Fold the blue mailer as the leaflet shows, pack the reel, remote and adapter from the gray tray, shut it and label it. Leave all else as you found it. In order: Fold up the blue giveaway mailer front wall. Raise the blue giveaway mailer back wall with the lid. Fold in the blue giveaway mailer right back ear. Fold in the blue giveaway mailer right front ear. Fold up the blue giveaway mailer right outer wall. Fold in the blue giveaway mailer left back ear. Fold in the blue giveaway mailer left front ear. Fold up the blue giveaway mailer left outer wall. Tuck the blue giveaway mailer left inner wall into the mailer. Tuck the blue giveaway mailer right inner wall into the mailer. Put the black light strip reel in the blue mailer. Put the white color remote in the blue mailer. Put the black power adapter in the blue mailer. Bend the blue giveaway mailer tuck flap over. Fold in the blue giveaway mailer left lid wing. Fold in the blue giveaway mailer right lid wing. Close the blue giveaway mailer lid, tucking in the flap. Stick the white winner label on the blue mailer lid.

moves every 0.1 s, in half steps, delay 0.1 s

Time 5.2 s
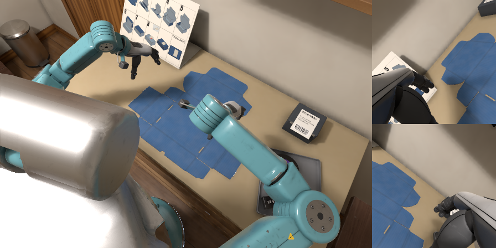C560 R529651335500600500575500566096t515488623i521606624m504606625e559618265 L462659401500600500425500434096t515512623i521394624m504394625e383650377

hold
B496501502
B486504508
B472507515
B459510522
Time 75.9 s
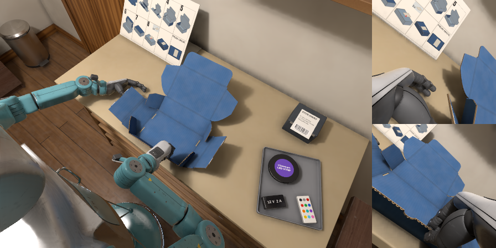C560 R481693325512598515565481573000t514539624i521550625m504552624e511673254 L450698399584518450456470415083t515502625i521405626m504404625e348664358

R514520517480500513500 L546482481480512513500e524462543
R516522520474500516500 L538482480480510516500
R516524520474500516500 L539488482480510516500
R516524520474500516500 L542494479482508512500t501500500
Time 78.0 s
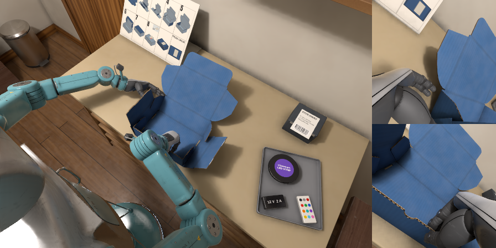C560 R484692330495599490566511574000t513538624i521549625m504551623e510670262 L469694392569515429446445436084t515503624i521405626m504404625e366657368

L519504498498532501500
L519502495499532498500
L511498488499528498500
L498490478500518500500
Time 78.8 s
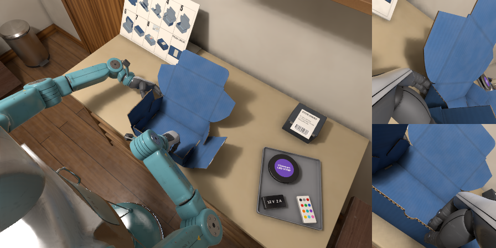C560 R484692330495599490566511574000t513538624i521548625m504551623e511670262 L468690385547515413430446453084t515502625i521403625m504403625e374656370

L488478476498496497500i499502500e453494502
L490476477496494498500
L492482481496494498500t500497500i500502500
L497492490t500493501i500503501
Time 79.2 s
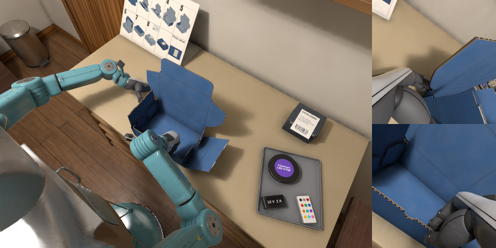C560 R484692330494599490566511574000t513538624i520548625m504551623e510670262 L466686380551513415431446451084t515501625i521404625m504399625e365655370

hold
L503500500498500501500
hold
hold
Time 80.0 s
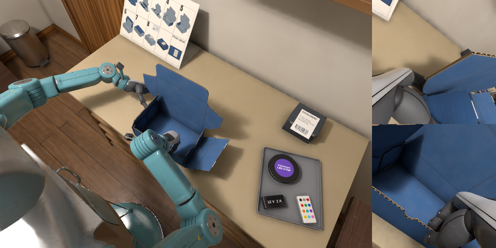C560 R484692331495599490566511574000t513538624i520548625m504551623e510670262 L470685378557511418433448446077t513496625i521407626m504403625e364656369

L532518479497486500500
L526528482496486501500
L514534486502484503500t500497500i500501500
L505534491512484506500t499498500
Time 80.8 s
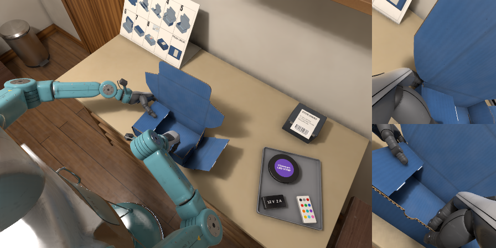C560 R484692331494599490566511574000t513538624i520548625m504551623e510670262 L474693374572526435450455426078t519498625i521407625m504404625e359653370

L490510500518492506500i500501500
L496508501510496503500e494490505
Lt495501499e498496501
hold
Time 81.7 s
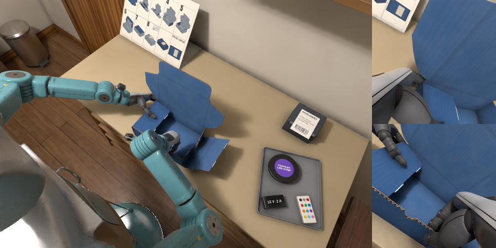C560 R484692331494599490566511574000t513536624i520548625m504551623e510670262 L473693374574532440454460421076t520497624i521407626m504404625e357649371

R498488497t500499500i500502500m500502500 Lt495501500
R495450494500498500500t500499499i500503500m500503500e526464523
R491420492502496499500t501494500i500511500m500508501e565410543 Lt495501500i500498500m500499500
R485432504502480499500t502489500i500518501m500514502e574388541 Lt495503500
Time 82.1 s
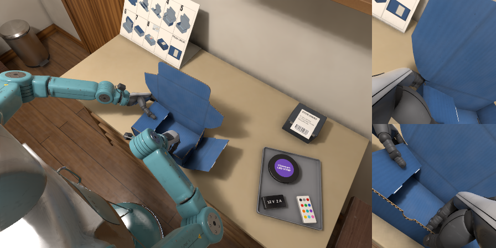C560 R483686330495599490565511575004t513534624i520552625m504554623e516661267 L473693374574532440454460421078t520499624i521407626m504406625e357649371

R475466523501458502500t502486500i500521500m500517501e554406523
R466490537502440503500t501484500i501519500m500518501e527444512 Lt495503500i500499500
R503500498500504500500t501483500i501517500m500519501e497506500 L500500500500500500500t494502500
Ri500512500
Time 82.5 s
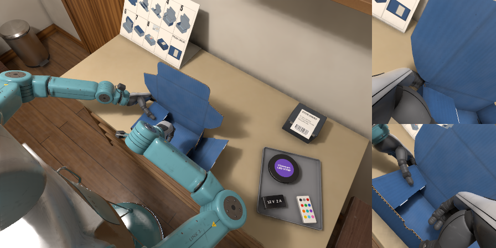C560 R479679334498599490543510590043t515517624i521576625m504575625e523650270 L473693374574532440454460421083t519502625i521404626m504404625e357649371

Ri500507500 Lt494501500
Rt500498500
Lt494499499
hold
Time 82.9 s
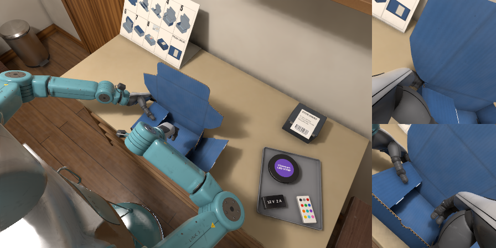C560 R481679331497599490555510583062t515508624i521585626m504585626e522651270 L473693374574532440454459421085t517504625i521404626m504404625e357649371

R492502506500490500500
R484502515501476502500
R481500521503470500500 Lt495499500
R482498522503468500500
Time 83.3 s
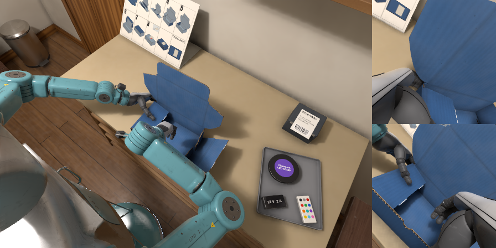C560 R478680334498600490544510589062t515508624i521585626m504585626e522651270 L473693374574532440454459421084t515503624i521404626m504404625e357649371

R481498521501468502500 Lt495498500
R481498521501468502500 Lt495498500
R481500521503468500500
R479500522503468500500 Lt495498500
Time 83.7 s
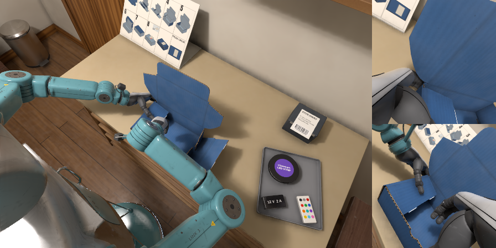C560 R475679338499600491524509597062t515508624i521585626m504585626e522650272 L473693374574532440454459421084t515503624i521404626m504404625e357649371

R479500522504466502500
R479500522502466503500
R476500527502458503500 Lt496498500
R469500535504444502500e497484515
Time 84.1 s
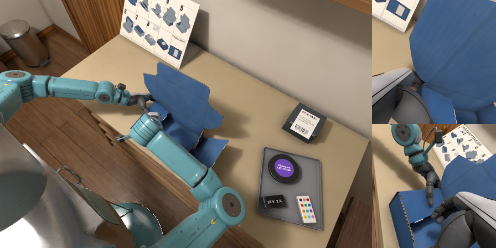C560 R470679342500600493499507600062t515508624i521585626m504585626e522648273 L473693374574532440454459421083t514503624i521404626m504404625e357649371

R467500539504438502500e495480519
R469500538504436502500
R470502537505434503500
R472502532505434503500 Lt497498500
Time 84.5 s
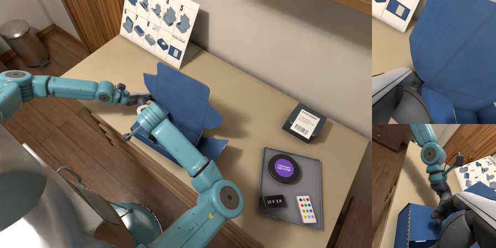C560 R463679350502600496455505589062t515508624i521585626m504585626e520645278 L473693374574532440454459421083t514502624i521404626m504404625e357649371

R475502530505436503500
R476504527505438503500
R484518518502456503500
R492532509
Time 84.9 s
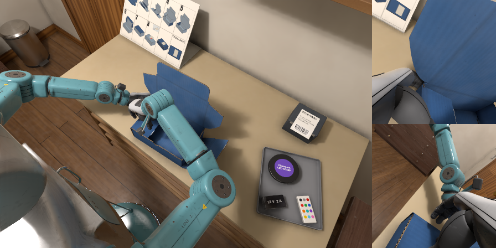C560 R458680356500600499420501560062t515508624i521585626m504585626e514644284 L473693374574532440454459421083t514502624i521404626m504404625e357649371

R498542501
R497544500
R497538502 Lt498498500
R494528502
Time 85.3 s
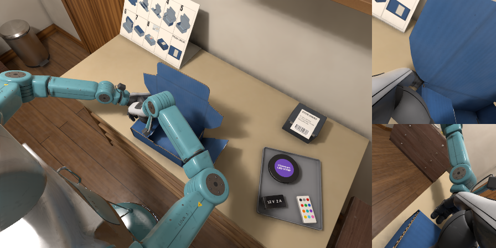C560 R457689357500600499418500557062t515508624i521585626m504585626e512648283 L473693374574532440454459421083t514502624i521404626m504404625e357649371

R492522503 Lt499499500
R494522505
R494524505 Lt501501500
R492522503 Lt502501500
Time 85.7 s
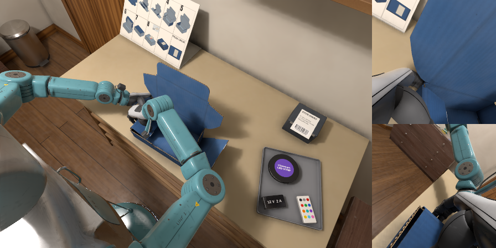C560 R456693358500600499418501557063t515508624i521585626m504585626e510650284 L473694374574532440454460421082t513501624i521404626m504404625e357649371

R494516502
hold
Lt501501500
Rt501501500
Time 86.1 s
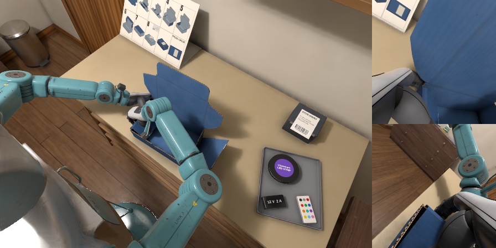C560 R455696358500600499418501557063t515508624i521585626m504585626e509650284 L473694374574532440454460421083t515502624i521404626m504404625e357649371

Ri500499500m500498500
R498506501i500493500m500492500
R498510501i500489500m500488500
R497512502i500488500m500487500 L493494508501490494500
R495514504i500488499m500487499 L485486517503480490500
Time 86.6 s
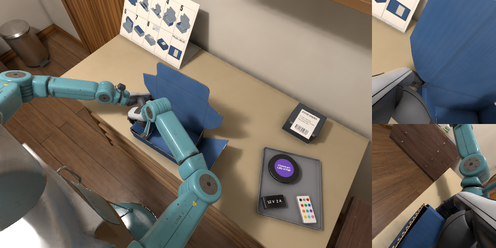C560 R455697359500600499418501557051t515508624i521575626m504574626e508651284 L472693375576531442455461420083t515502624i521404626m504404625e356650371

R495514504t500501500i500491500m500495500 L479482522504474486500
R497514502t500508500i500498499m500501499 L479480525503472485500
R497512502 L482480525503472485500
R497512502t500511499i500499499m500498499 L482480525503474485500
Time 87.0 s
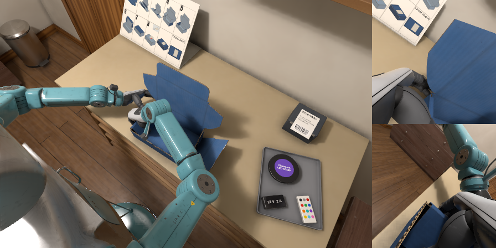C560 R454700359500600499418500557041t515513624i521569625m504570625e507652284 L468688381589523461470467410083t515502624i521404626m504404625e349661361

R497512502t500507500 L484486518504480489500
R495512504t500506500i500497500
R497510502t500506500i500495500m500496500
Rt500507499i500495500m500496500
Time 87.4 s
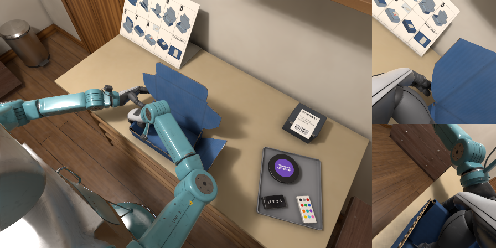C560 R453702360500600499418500557031t515520624i521565625m504566625e506653285 L467686383592521467474470408083t515502624i521404626m504404625e347666355

Rt500507499i500495499m500496500
Rt500508499i500494499m500495499
Rt501509499i500493499m500495499
Rt501510499i500493499m500495499
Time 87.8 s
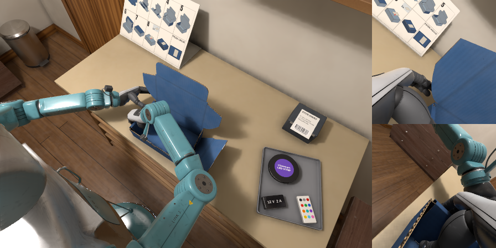C560 R453702360500600499418500557023t515524624i521561624m504562624e506653285 L467686383592521467474470408083t515502624i521404626m504404625e347666355

Rt501510498i499493498m500494499
Rt501511498i499492498m500494499 L499500498
Rt501513497i499491498m500493499
Rt501515496i500490497m500493498
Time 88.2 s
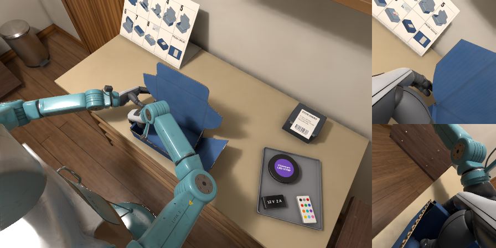C560 R453702360500600499418500557020t515525624i521559625m504560625e506653285 L467686382592521467474470408083t515502624i521404626m504404625e347666355

Rt501517496i500489497m500493498
Rt501518495m500493497
Rt502518495i499489496m501493497
Rt502518495i499489496m501492498
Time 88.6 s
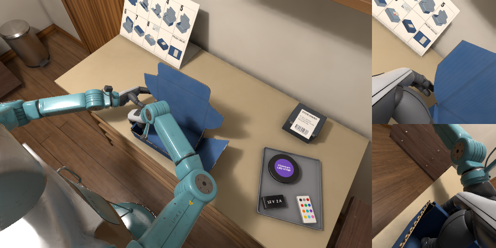C560 R453702360500600499418500557011t515530623i521555624m504556624e506653285 L467686382592521467474470408083t515502624i521404626m504404625e347666355

Rt502518495i499489496m501493498
Rt502518495i500488496m500493498
Rt502519494i500488496m500493497
Rt502519493i499487495m500492497
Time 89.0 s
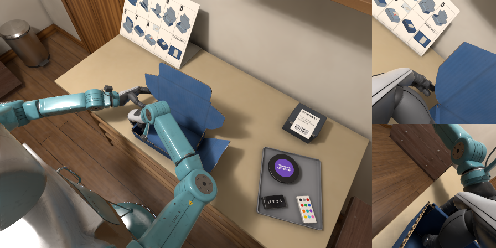C560 R453702360500600499418500557004t516533623i522552624m504553624e506653285 L467686382592521467474470408083t515502624i521404626m504404625e347666355

Rt502521492i498486494m500491496
Rt502523491i498485493m500490496
hold
Rt503525490i499484493
Rt503527489m502490495
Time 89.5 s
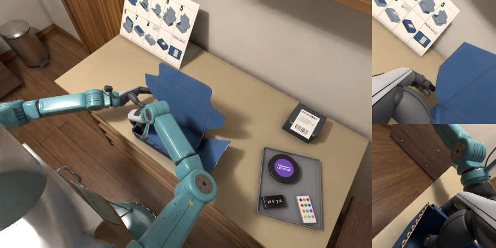C560 R453702360500600499418500557004t515533623i521551624m503551625e506653285 L466686382592521467474470408083t515502624i521404626m504404625e347666355

hold
Rt504529488i500483491
hold
Rt503528489i500483492 L502506496
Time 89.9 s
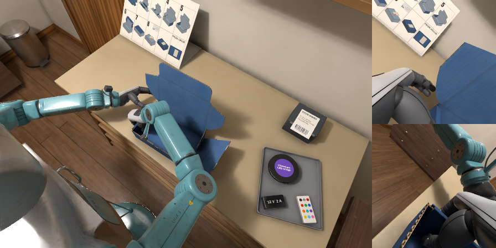C560 R453702360500600499418500557003t515533624i521551624m505551625e506653285 L467686382592521467474470408083t515502624i521404626m504404625e347666355

Rt501522492i499488494m500492496 L501518489
Rt501517494i499491496m500493497 L501524489
Rt501514496i499492497m500494497 L501522494
Rt500512496i498494497m500495497 L502522499
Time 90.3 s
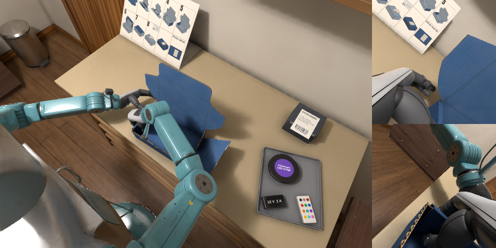C560 R453702360500600499418500557004t516532624i522551624m505552625e506653285 L467690381592521467474470408083t515502624i521404626m504404625e347669352

R500502500t500510497i499495498 L500524500
R500504500t500509498m500496498 L500524500t497499500
R501504502t500508498i500496499 L499528498t493497500
R503504500t500508498i500497499 L500532500t490496501
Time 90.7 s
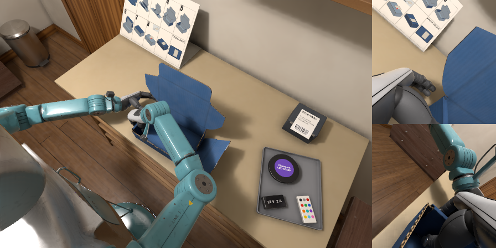C560 R453702360500600500418500557005t515531624i521551625m505552625e506653285 L467693381592520467474469408087t524506624i521404626m504404625e348669352

Rt500508498 L500536500501498502500
L499534498t486493502
Rm499497499 Lt483490502
L499524498t478487502
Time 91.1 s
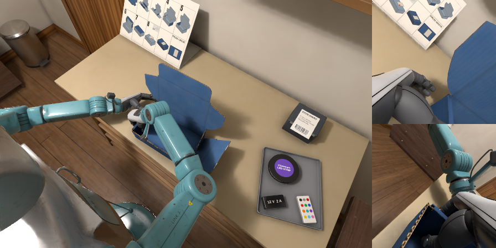C560 R453702360500600500418500557005t515531624i521551625m505552625e506653285 L467695381593518467474468409091t532510623i521404626m504404625e348670351

Ri500498499 Lt476486502
Rt500507498 Lt474485502
Lt471484501
Lt470483501
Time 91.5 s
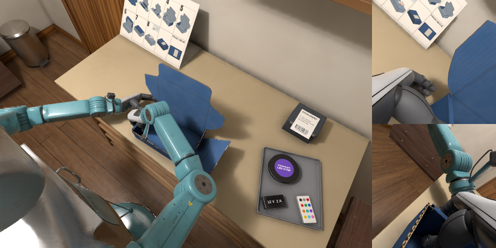C560 R453702360500600500418500557006t515531624i521552625m504552625e506653285 L467695381593518467474467409089t531508623i521404626m504404625e348670352

R503504500500500500500 Lt469482501
Lt470482500
Lt471481500
Rt501505499 Lt471481500
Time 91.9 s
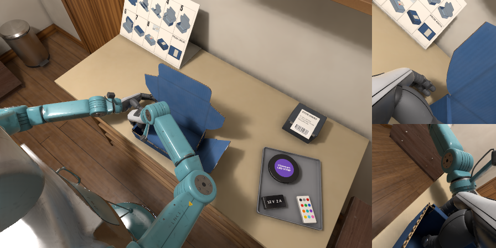C560 R453702359500600500418500557006t515531624i521552625m503552625e506653284 L467695381593518467474467409087t528506623i521404626m504404625e348670352

Rt500502500i500499500m500499500 L498522501t471481500
Rt500499500i500501500m500501500 L500512503t470480500
Rt500499500i500501500 L500506503t470480499
R502496503t500498500i500502500m500502500 L500504503t470480498
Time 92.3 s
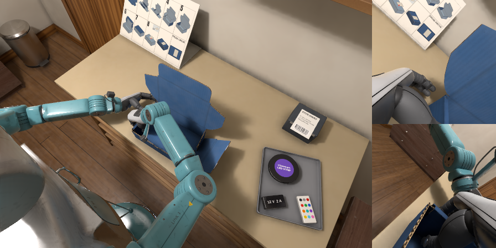C560 R453702359500600500418500557008t515530624i521553625m503553625e506653284 L467692380593519467474467409084t519503624i521404626m504404625e348669352

R501456502t500497500i500502500m500502500 L497510502
R501408502t500495500i500506500m500506500 Lt477483497
R517388489499506506500t500491500i500514500m500515499e542452498
R537392473496516514500t500487500i500519500m501515499 Lt481486497
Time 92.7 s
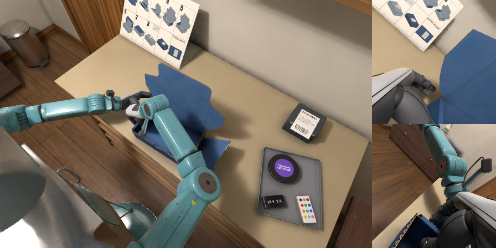C560 R454687358499600500419499558021t515525624i521560625m503561625e511647285 L467691380593519467474468409079t512498625i521404626m504404625e348669352

R566408458493526523500t501484500i500520500m501517500 Lt481488497
R586426447492534529500t501482500i500519500m500519500 Lt482489498
R595446440492540535500t500482500i500518500m500520500
R598462437490544539500t500484500i500516500m500518500 Lt482490498
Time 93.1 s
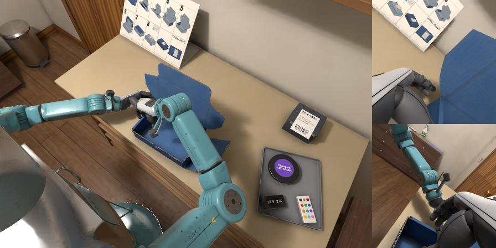C560 R470670347479598498436488576066t515504625i521586625m504585625e526646269 L467691380593519467475468409080t513499625i521404626m504404625e348670352

R599474441488546540500t500491500 Lt483490498
R600484449488548540500t500498500
R598490453488548540500t500502500e528504388 Lt483491498
R595492455488546540500e521498391 L497522502t484491498
